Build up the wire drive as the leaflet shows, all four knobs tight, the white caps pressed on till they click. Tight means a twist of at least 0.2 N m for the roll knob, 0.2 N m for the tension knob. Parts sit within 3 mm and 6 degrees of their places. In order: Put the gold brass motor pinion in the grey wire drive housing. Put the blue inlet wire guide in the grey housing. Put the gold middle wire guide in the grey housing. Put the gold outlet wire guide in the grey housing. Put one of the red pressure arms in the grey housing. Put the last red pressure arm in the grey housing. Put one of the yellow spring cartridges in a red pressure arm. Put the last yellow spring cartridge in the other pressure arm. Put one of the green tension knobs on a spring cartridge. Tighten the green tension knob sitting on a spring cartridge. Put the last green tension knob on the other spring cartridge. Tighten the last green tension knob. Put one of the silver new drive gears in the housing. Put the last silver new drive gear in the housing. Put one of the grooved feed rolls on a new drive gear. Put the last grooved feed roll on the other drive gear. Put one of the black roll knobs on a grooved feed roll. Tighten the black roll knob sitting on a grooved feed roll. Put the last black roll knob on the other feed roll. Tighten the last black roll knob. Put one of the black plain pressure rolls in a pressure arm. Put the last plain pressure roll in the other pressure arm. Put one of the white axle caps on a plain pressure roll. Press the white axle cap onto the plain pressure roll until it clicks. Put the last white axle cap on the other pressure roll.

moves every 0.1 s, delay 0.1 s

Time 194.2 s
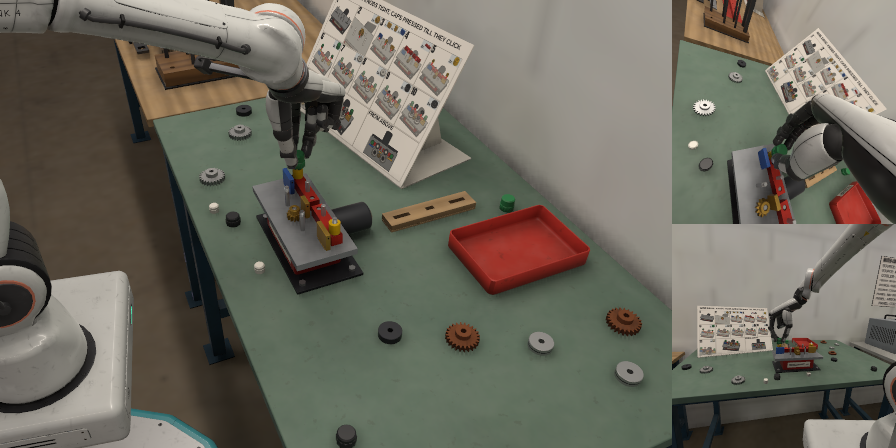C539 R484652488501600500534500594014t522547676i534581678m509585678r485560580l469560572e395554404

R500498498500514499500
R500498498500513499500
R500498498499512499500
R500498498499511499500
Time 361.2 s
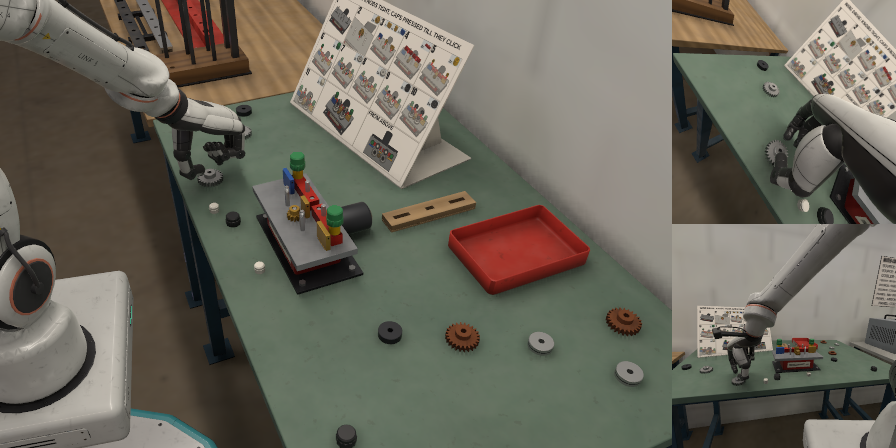C539 R440682517501600499567500574015t524540655i524593657m509561606r486557593l470555585e394555411

Rt500500499
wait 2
R500501499
R500503500
R500506499
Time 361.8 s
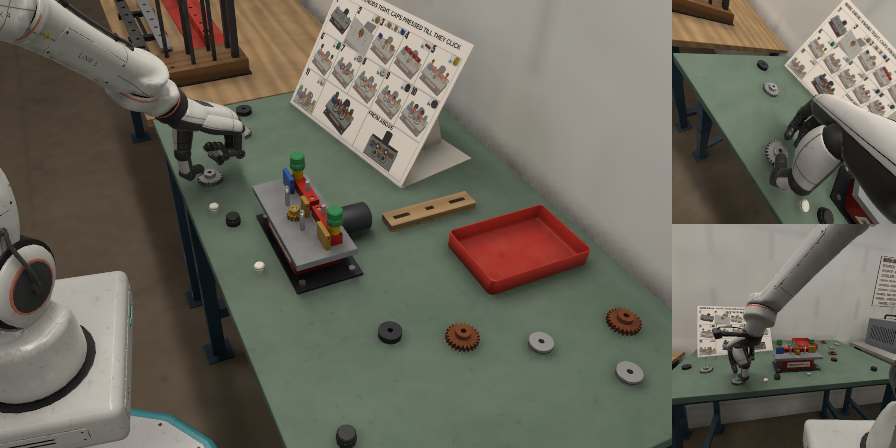C539 R440682517501600499567500575016t524540654i524594657m509561606r486557593l470555585e394555411

R500507499
R500506499
R500504499
hold
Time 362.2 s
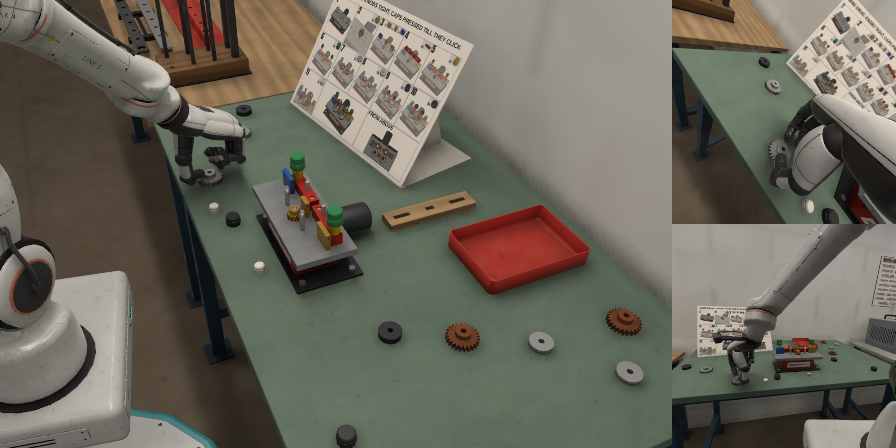C539 R440685518501600499567500574016t524540654i524594657m509561606r486557593l470555585e395555413

hold
Rt500503501i500497500
Rt500505500i501495500
Ri501495500
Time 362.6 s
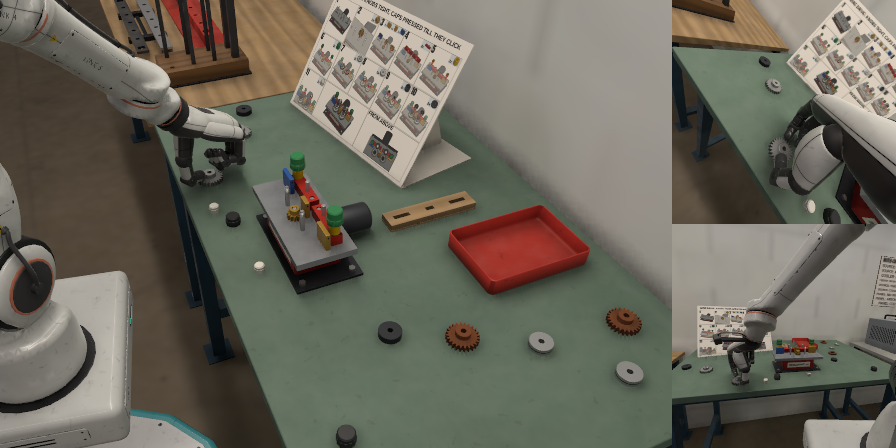C539 R440686517501600499567500574014t524541655i524592657m509561606r486557593l470555585e395555413

Rt500498500i501495500
Rt500499499i500498499
Rt500502498i500497498m500500497r500500498l501500498
Rm500500496r500500496l501500496
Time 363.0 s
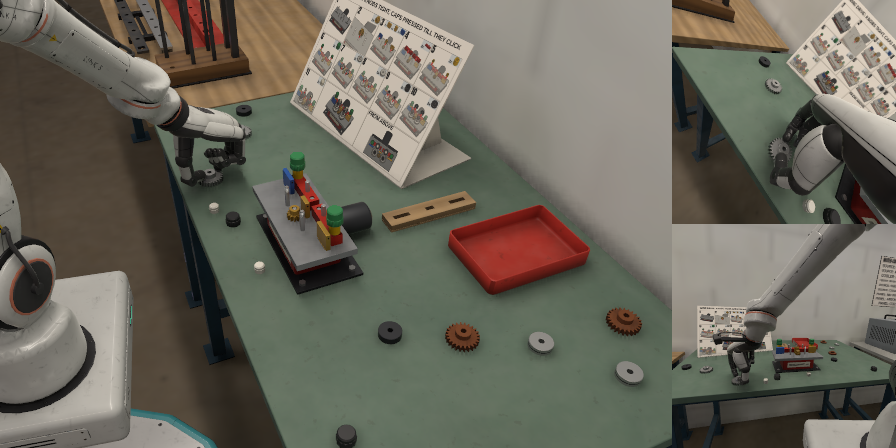C539 R440686517501600499567500574012t524541654i525588656m509561605r486557593l470555585e395555413

Rt500504499i500496499m500499495r500500496
Rt500504499m500500495r500500496l501501496
Rt501504499i501496499m500500495r500500496l501501496
Rt500503500i500498500m500500496r500500496
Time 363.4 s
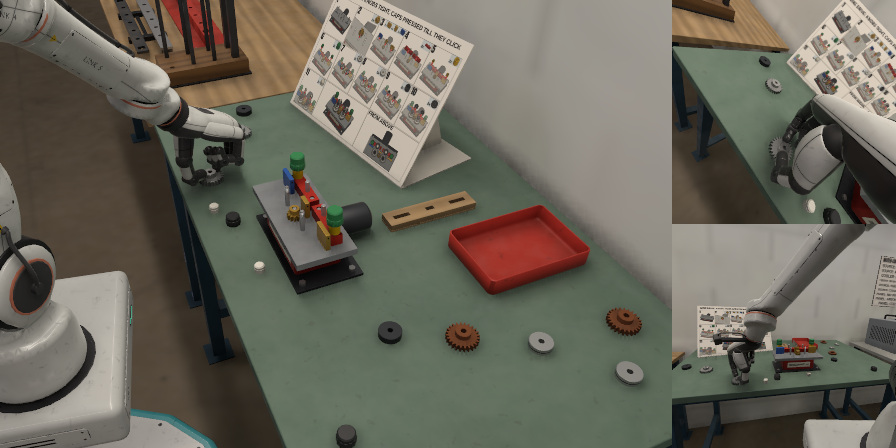C539 R440686517501600499567500574007t524545653i525585655m509561599r486557588l470556580e395555413

Rt500503500i500498500m500500496r500501496l500501497
Rt500504500i500497500m500500496r499501496l500501497
Rm500501496l500501497
Rt501505499i501496499m500501497r499501497
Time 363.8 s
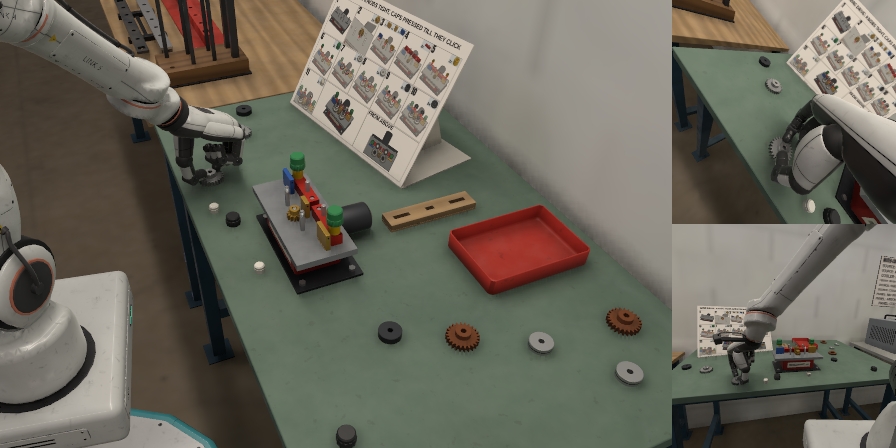C539 R440685517501600499567500574006t524545654i525584656m509561594r486558583l470558575e395555413

Rt501506498i501495497m500501497r500502498l500501498
Rt501507498i501494497m500502498r500502498
Ri501493497m500502498r500502498l500501498
R500499499t501508497r499502498
R500497499t501509497i501492497
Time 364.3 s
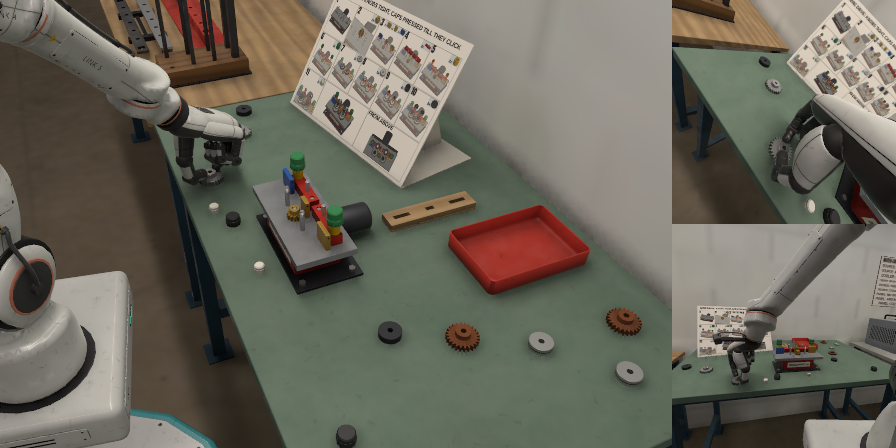C539 R440685517501600499567500575007t524546654i525584656m509564590r486560580l469559573e395555413

R500496499t501507498i501493497
R500494499t501504499i501496498
R500493499t501503499i501497498
R500492500t500503498l500500501
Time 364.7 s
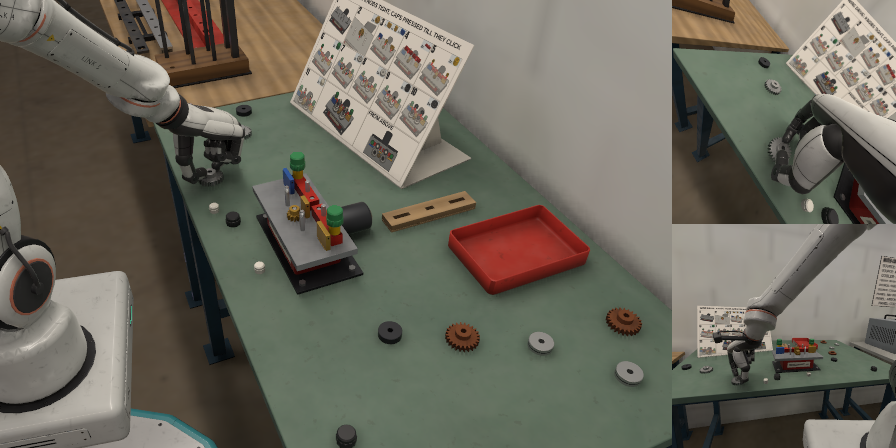C539 R440684517501600499567500575006t525546655i525584657m509564589r485561579l469559572e395555412

R500492500t500505498i501495498m500499501r500500501
R500494499
Rt500506498i500494498l501500500
Rt501507497i501493497m500500499r500501499
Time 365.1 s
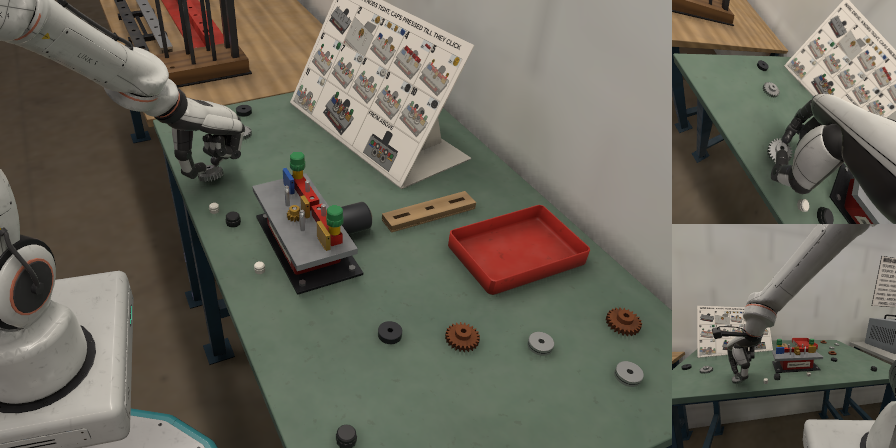C539 R440681517501600499567500574006t525546655i526584657m509563590r485561580l468559573e394555411

Rt500508497
Rt501510496i502491495
hold
hold
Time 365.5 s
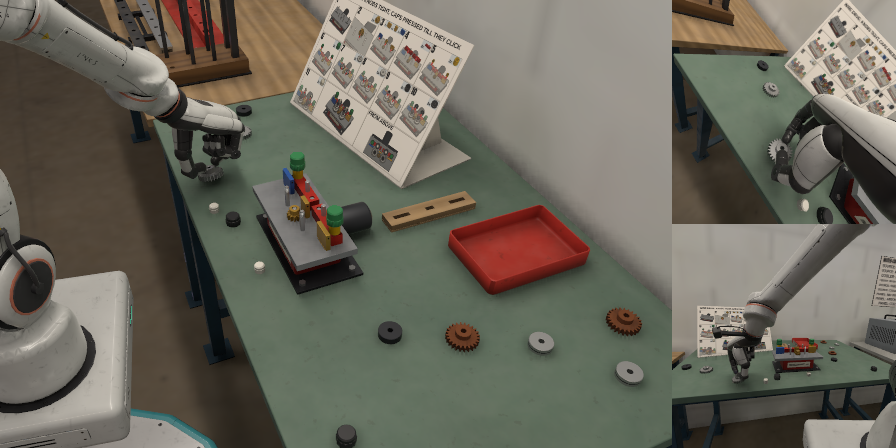C539 R440681517501600499567500574006t524546655i526584657m509563589r486561580l469559573e394555411

hold
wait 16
R501495498
R501490497501500501500
R502484495502500502500
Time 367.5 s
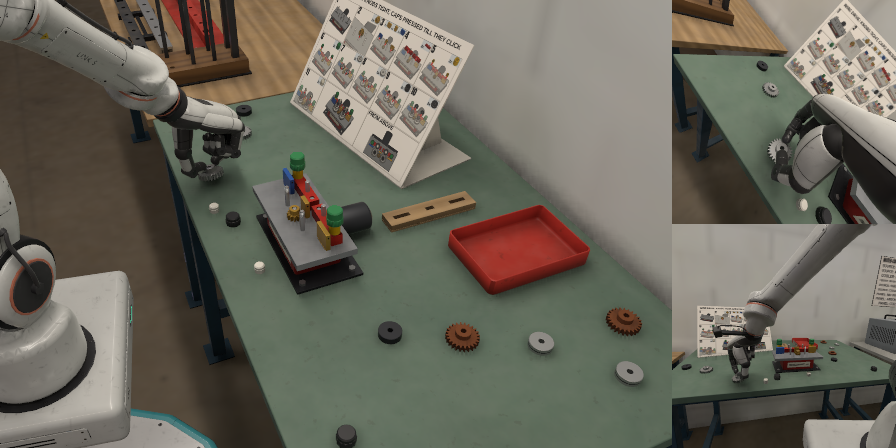C539 R440680517501600499567500574006t525546655i526584657m509563589r486561580l469559573e394555410

R504481493503500503500
R507477490503500504500
R511475486503500504500
R514476483503500503500
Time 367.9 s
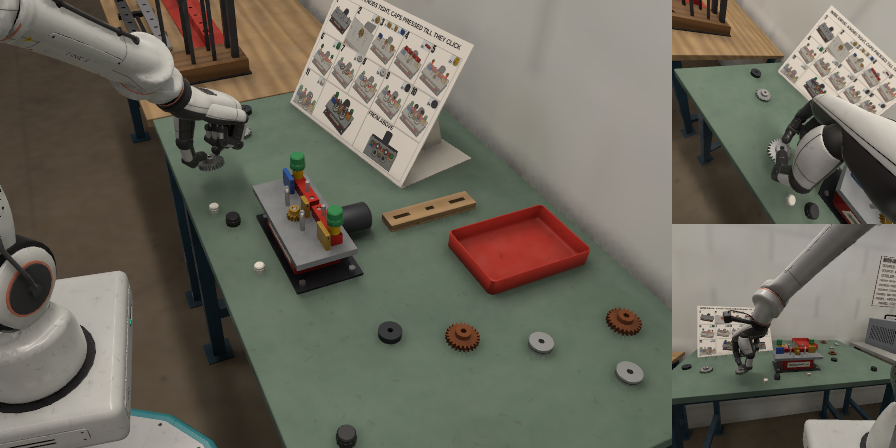C539 R442672514496600504567500574006t525546655i526584657m509563589r486561580l469559573e391554403

R515479480502500503500
R515480479502500503500
R514479479502500502500
R515480479502500502500
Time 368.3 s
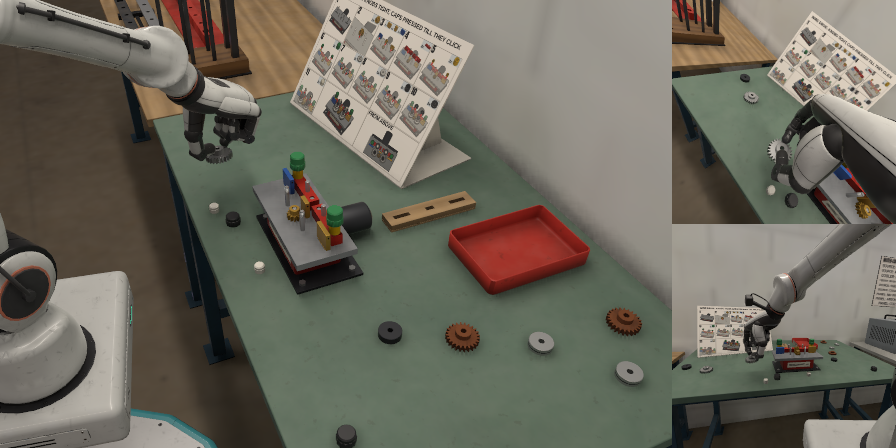C539 R448662506492599508567499574006t525546655i526584657m509563589r486561580l469559573e386555394

R516482479501500502500
R518486478501500502500
R519490476501500502500
R521493474
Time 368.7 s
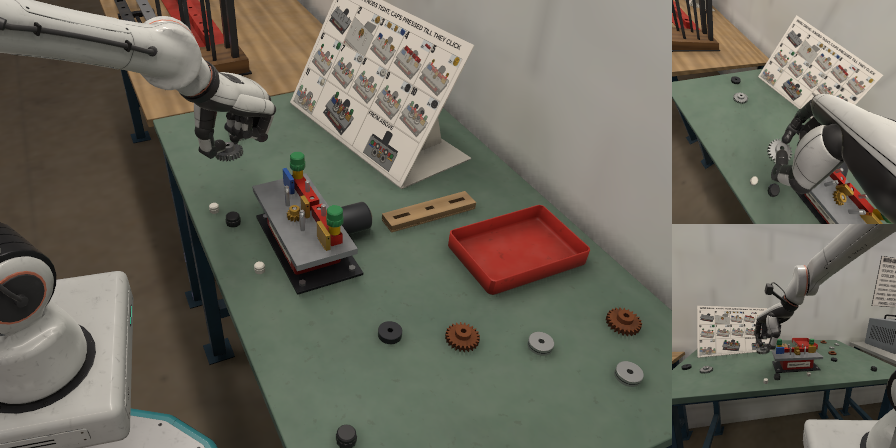C539 R455656497489599512567499574006t525546655i526584657m509563589r486561580l469559573e380556389

R521495474500500501500
R520497474500500501500
R520498474500500501500
R519498475500500501500
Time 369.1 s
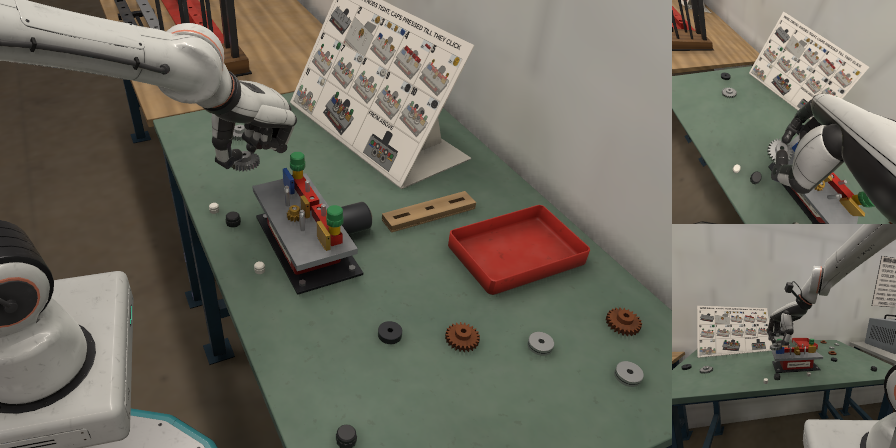C539 R464654485487598513567499574006t525546655i526584657m509563589r486561580l469559573e376556390

R519498476500501501500
R522500478500501501500
R525502481500500501500
R524503488
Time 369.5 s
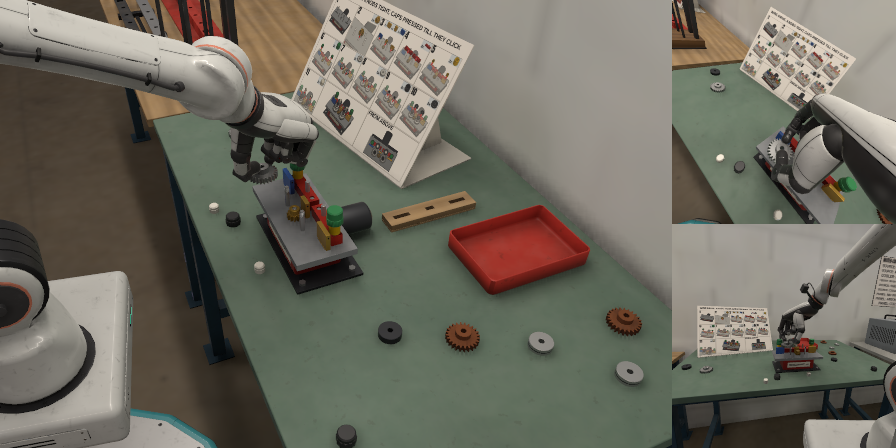C539 R473654476486598515567499574006t525546655i526584657m509563589r486561580l469559573e376556394

R520504494
R515504497
R509502499
R504500500
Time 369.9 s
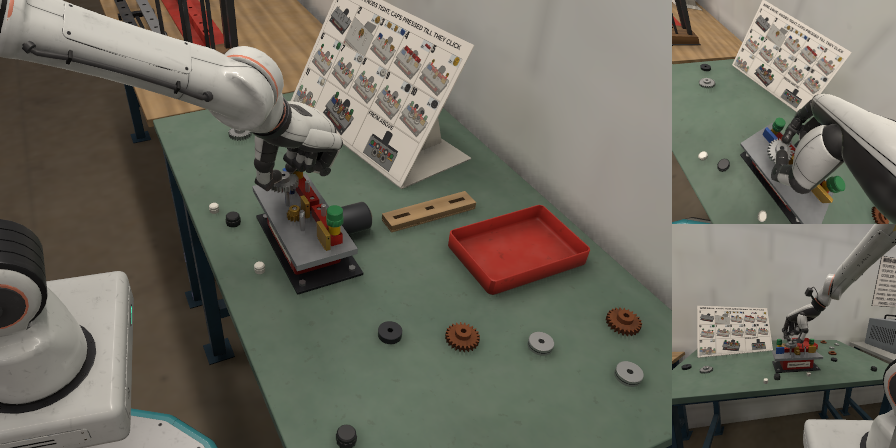C539 R481655473485598514567500574006t525546655i526584657m509563589r486561580l469559573e384555398

hold
hold
hold
hold
R500500499
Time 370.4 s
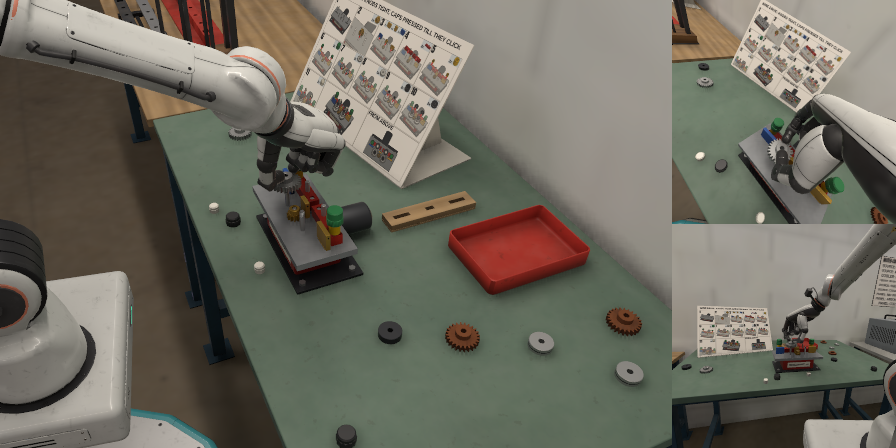C539 R482656473485598514567499574006t525546655i526584657m509563589r486561580l469559573e385554398

R500501500
R499501500
hold
R500499499
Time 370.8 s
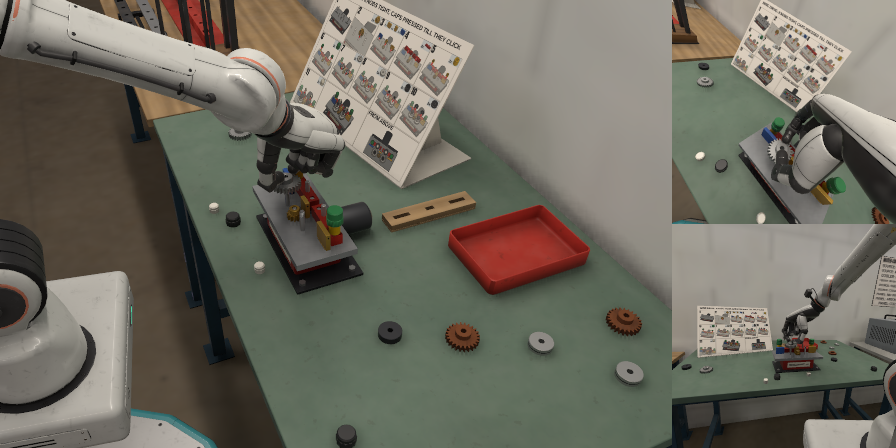C539 R481656473485598514567499574006t525546655i526584657m509563589r486561580l469559573e385554399

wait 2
R500500499
R500501499
R500503499
R500503500
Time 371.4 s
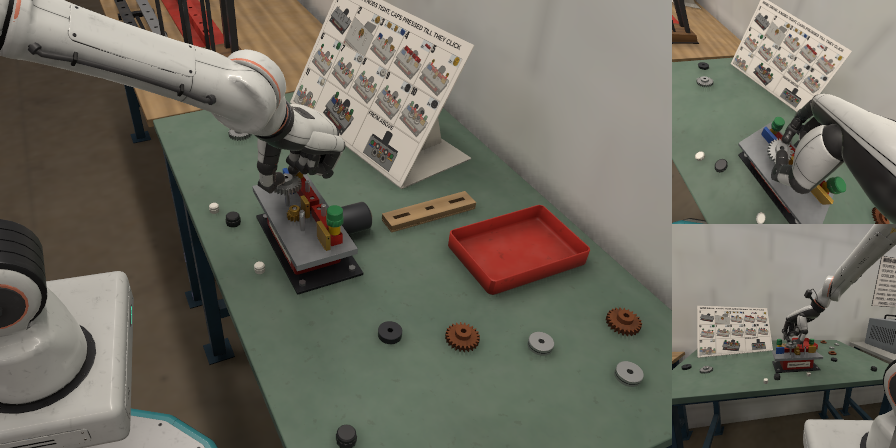C539 R482657473486598514567499574006t525546655i526584657m509563589r486561580l469559573e385554399

hold
hold
R499499499
hold
hold
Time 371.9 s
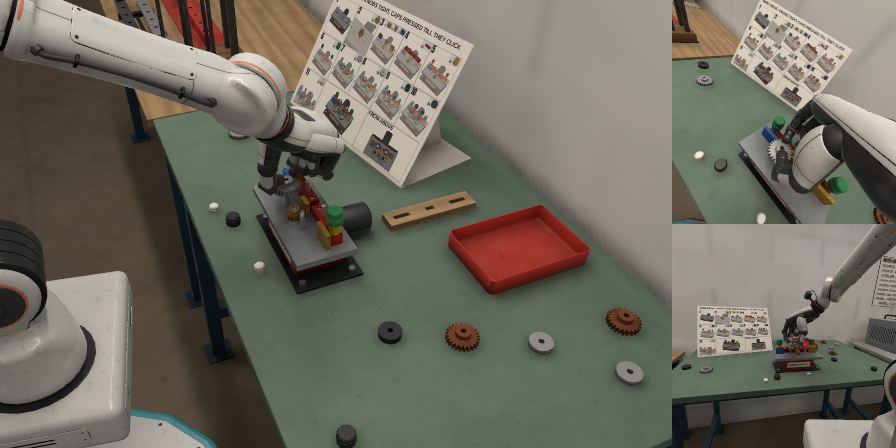C539 R482658473486598514567499574006t525546655i526584657m509563589r486561580l469559573e386554399

hold
R500500499501500501500
R500502498502500501500
R500503498502500501500
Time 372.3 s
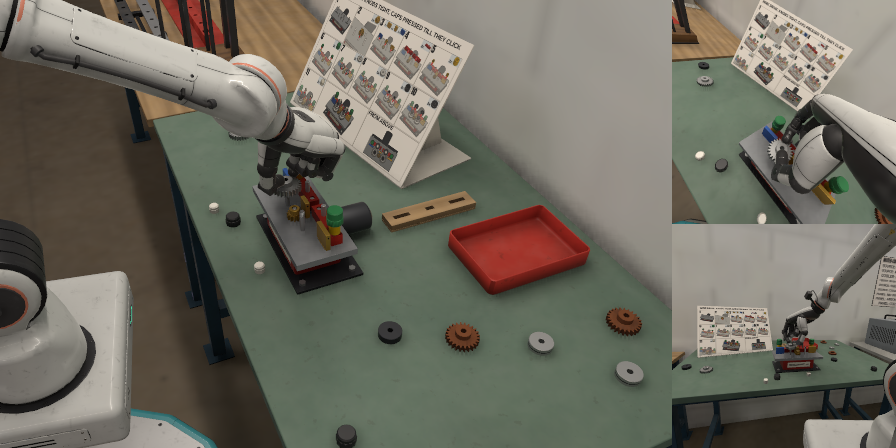C539 R482658473485598515567499574006t525546655i526584657m509563589r486561580l469559573e386554399

R500502499
R500502499
R499502499
hold
